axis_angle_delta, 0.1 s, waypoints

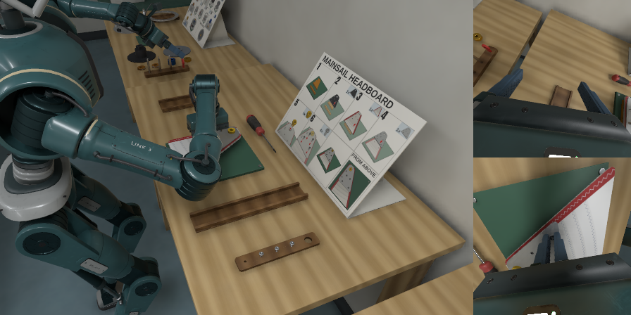R 417 -77 891, -1 1 -100, -100 -2 1, 9. L 445 365 1030, 70 11 -71, 15 -99 0, 110. Base. Camera 168 -885 1541, 30 71 -63, 92 -39 0

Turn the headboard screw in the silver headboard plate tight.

right position: 0.0 0.0 0.0; rotation: -0.24 -0.14 0.96 0.4; gripper: 2.3
left position: 0.0 -0.1 -0.1; rotation: -0.22 0.53 0.82 0.4
base: 0.0 -0.1 0.1
